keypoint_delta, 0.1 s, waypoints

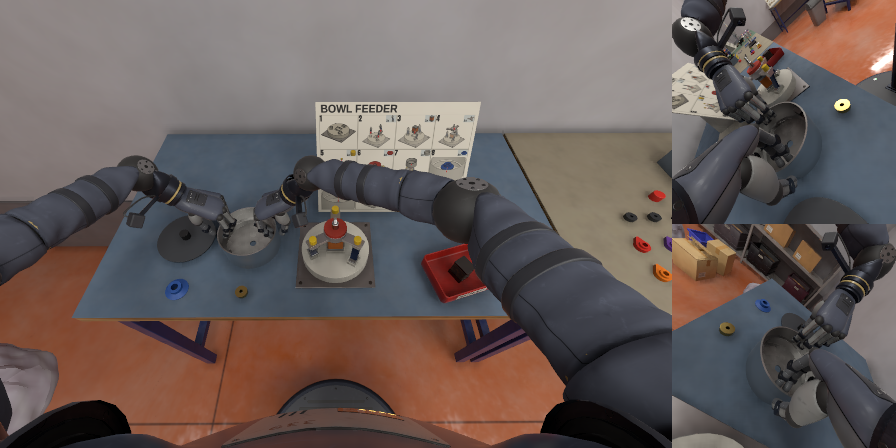R -157 616 408, -1 100 0, -100 -1 0, 14, tips 15 32 124, 24 59 125, 7 62 125, -10 40 66, -21 39 60. L -302 616 408, 0 100 0, -100 0 -1, 18, tips 15 -29 124, 24 -62 125, 6 -62 125, -10 -40 66, -21 -39 60. Base. Head 0 55. Camera 679, 0 82 57, 100 0 0

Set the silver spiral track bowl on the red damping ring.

R500500500492499501508499501t500504500i500495500m500495500r500500499l500500499 L499499500508501499493501499t500497500i500505500m500505500r500500500l500500499 B500500499 E500496
